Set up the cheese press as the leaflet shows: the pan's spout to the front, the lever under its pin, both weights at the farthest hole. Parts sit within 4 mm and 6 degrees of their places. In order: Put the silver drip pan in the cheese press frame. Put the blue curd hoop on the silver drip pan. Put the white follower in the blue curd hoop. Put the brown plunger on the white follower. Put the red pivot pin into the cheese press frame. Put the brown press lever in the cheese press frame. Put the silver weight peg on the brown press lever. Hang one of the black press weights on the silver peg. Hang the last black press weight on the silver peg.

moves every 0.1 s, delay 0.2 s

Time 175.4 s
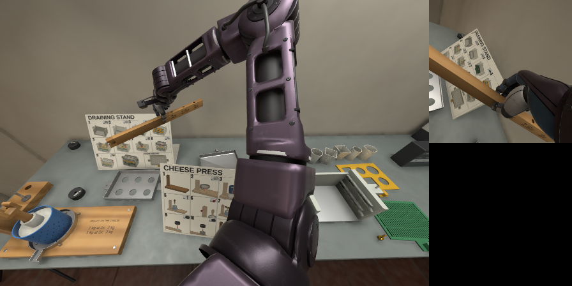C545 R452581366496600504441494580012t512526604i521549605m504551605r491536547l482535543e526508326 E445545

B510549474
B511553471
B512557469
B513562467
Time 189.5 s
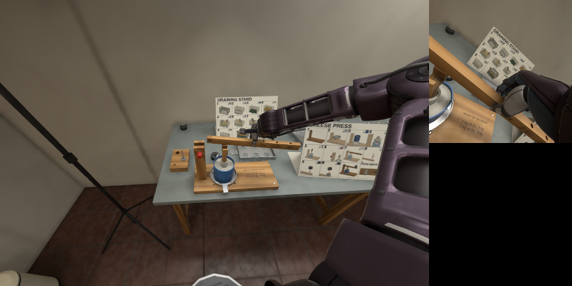C542 R545601364500600507511493599013t513525605i520550605m505551605r491536547l482535543e582520298 E485542

hold
hold
hold
hold
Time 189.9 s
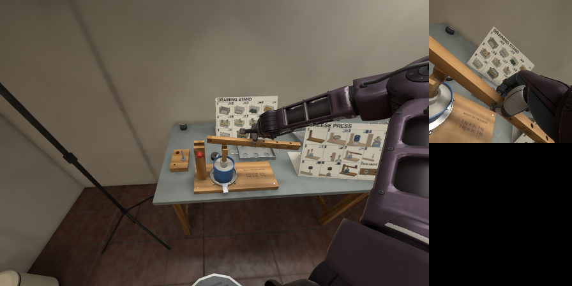C542 R545601364500600507511493599013t513525605i520550605m505551605r491536547l482535543e582520298 E485542

hold
hold
hold
hold
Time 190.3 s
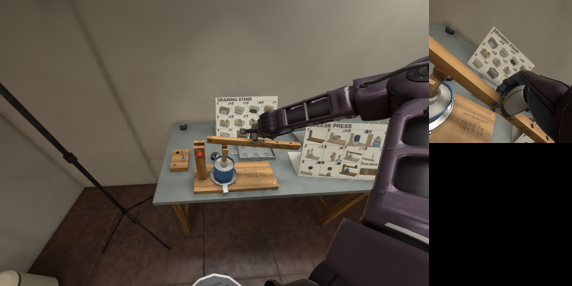C542 R545601364500600507511493599013t513525605i520550605m505551605r491536547l482535543e582520298 E485542

hold
hold
hold
hold
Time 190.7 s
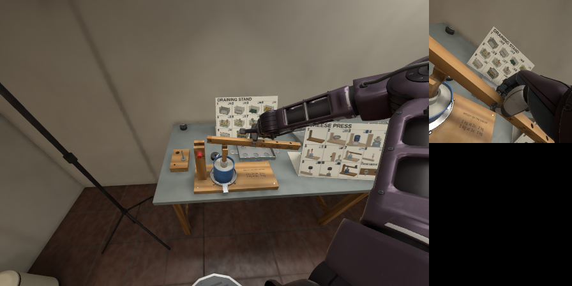C542 R545601364500600507511493599013t513525605i520550605m505551605r491536547l482535543e582520298 E485542

hold
hold
hold
hold
